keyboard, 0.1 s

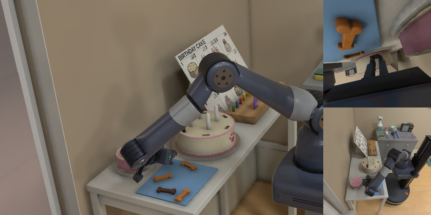R -64 849 1494, 41 49 77, -87 -5 50, 12. Base. Camera 1740, -4 41 91, 99 11 0

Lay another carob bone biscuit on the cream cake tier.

> d8 r18 w3 k1 e3 j5 x1
